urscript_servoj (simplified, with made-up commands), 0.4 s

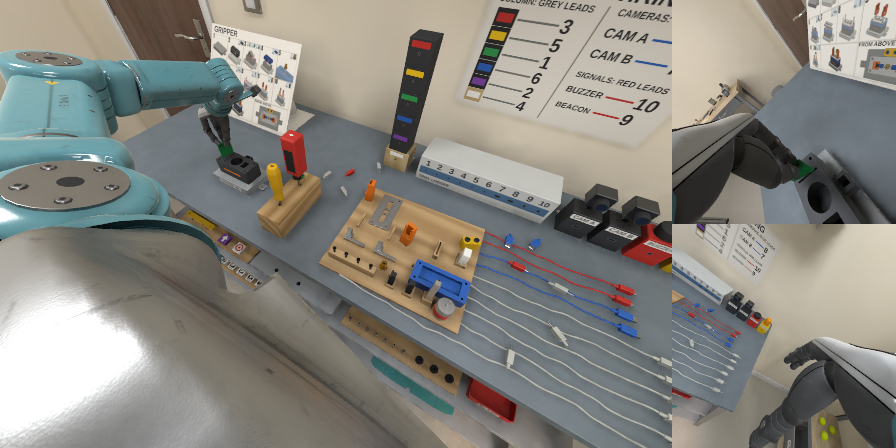R joints 109 93 -66 115 -88 91 -158, 369 -448 405, 0 0 -100, 100 0 0, 96, tips 15 -12 123, 21 106 124, 4 106 125. L joints 70 87 -85 74 55 -75 100, 324 744 126, -1 2 -100, 22 -97 -2, 2, tips 16 -36 125, 21 -51 126, 5 -55 125. Torso joints 381. Base. Head 45 52. Camera 98 53 570, 43 43 -79, 71 -71 0
right: servoj([1.9066, 1.6250, -1.1605, 2.0115, -1.5414, 1.5859, -2.7506])
right: rq_move(0)
right: set_thumb([0.015, -0.012, 0.123])
right: set_index([0.021, 0.106, 0.124])
right: set_middle([0.004, 0.106, 0.125])
left: servoj([1.2290, 1.5262, -1.4890, 1.2846, 0.9542, -1.3025, 1.7523])
left: rq_move(250)
left: set_thumb([0.016, -0.036, 0.125])
left: set_index([0.021, -0.051, 0.126])
left: set_middle([0.005, -0.055, 0.125])
set_torso([0.381])
set_base([0.000, 0.000, 0.0000])
set_head([0.7854, 0.9117])

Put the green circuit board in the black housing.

left: servoj([1.2197, 1.5035, -1.4896, 1.2365, 0.9839, -1.2993, 1.7802])
left: rq_move(255)
left: set_thumb([0.019, -0.048, 0.122])
left: set_index([0.021, -0.047, 0.124])
left: set_middle([0.004, -0.053, 0.124])
